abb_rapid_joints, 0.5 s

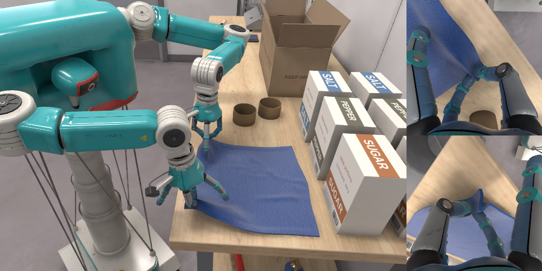R joints 87 2 -72 45 81 -76 -78, 535 84 950, 11 13 -98, -73 69 1, 0, tips 0 -8 120, 84 0 118, 0 5 119, -75 0 122. L joints 49 64 -51 124 -103 94 -68, 367 276 947, 0 1 -100, -70 -72 -1, 1, tips 0 8 119, 76 0 122, 0 -7 119, -75 0 122. Torso joints 492. Camera 890 -197 1482, -60 53 -60, 66 75 0
T_ROB_R: MoveAbsJ [86.8,1.9,-71.9,44.7,81.0,-76.0,-77.7], vmax, fine, tool0;
T_ROB_R: g_MoveTo 0.1;
T_ROB_R: Set_thumb [0.0,-8.0,120.0];
T_ROB_R: Set_index [83.9,0.0,118.3];
T_ROB_R: Set_middle [0.0,5.5,118.8];
T_ROB_R: Set_ring [-75.4,0.0,121.7];
T_ROB_L: MoveAbsJ [49.3,64.3,-50.8,124.1,-102.5,94.5,-68.3], vmax, fine, tool0;
T_ROB_L: g_MoveTo 0.8;
T_ROB_L: Set_thumb [0.0,7.5,119.3];
T_ROB_L: Set_index [75.6,0.0,121.6];
T_ROB_L: Set_middle [0.0,-6.7,118.9];
T_ROB_L: Set_ring [-75.4,0.0,121.6];
Set_torso [492.0];

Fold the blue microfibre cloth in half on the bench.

T_ROB_R: MoveAbsJ [89.3,3.2,-70.3,46.3,81.7,-78.8,-76.5], vmax, fine, tool0;
T_ROB_R: g_MoveTo 0.0;
T_ROB_R: Set_thumb [0.0,14.3,102.4];
T_ROB_R: Set_index [84.3,0.0,118.2];
T_ROB_R: Set_middle [0.0,-24.3,91.2];
T_ROB_R: Set_ring [-75.5,0.0,121.6];
T_ROB_L: MoveAbsJ [52.3,65.1,-48.8,125.7,-98.1,97.2,-66.5], vmax, fine, tool0;
T_ROB_L: g_MoveTo 0.0;
T_ROB_L: Set_thumb [0.0,-14.5,102.3];
T_ROB_L: Set_index [75.2,0.0,121.8];
T_ROB_L: Set_middle [0.0,23.1,91.7];
T_ROB_L: Set_ring [-75.5,0.0,121.4];
